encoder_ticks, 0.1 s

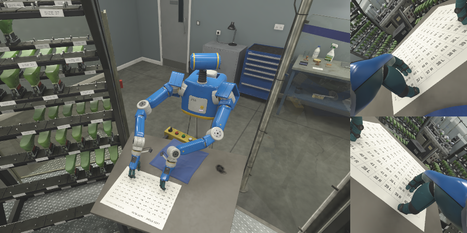R joints 65 39 -66 59 -123 48 -143, 764 -190 20, 0 1 -100, 100 7 0, 48, tips 15 15 124, 21 78 126, 4 79 125. L joints 62 14 -46 53 25 -65 49, 750 29 20, 0 0 -100, -100 -6 0, 48, tips 15 -16 125, 21 -78 126, 4 -78 125. Torso joints 693. Base. Camera 1395 419 1116, -72 -36 -59, -44 90 0
2789,2496,1293,2719,648,2596,419,48,15,15,124,21,78,126,4,79,125,2752,2211,1527,2649,2338,1304,2606,48,15,-16,125,21,-78,126,4,-78,125,693,0,0,2048

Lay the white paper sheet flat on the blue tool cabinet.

2782,2485,1289,2700,646,2581,414,48,15,15,124,21,78,126,4,79,125,2747,2203,1525,2630,2333,1322,2605,48,15,-15,125,21,-78,126,4,-78,125,693,0,0,2048
